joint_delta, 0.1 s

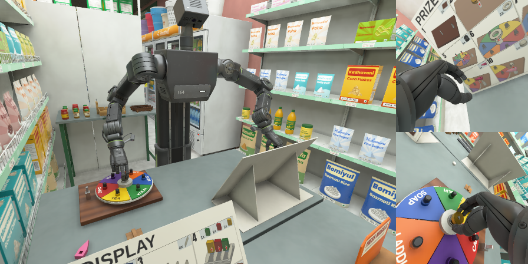R joints -62 12 28 131 42 -39 -18, 182 -352 86, 1 -1 -100, 100 -1 1, 28, tips 13 19 105, 20 59 106, 5 59 105, -9 36 47, -18 35 43. L joints 1 74 -43 127 10 -59 83, 377 320 122, 0 0 -100, -97 -26 0, 31, tips 13 -17 105, 20 -61 106, 6 -61 106, -9 -34 56, -18 -33 50. Torso joints 880. Base. Camera 970 -469 540, -81 49 -32, 50 86 3

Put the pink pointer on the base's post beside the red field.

R472689508427836462095510t499495499i500506500m500505500r500498505l500498505 L500501500498501503501499t501500500r500500500l500500500 B500500500
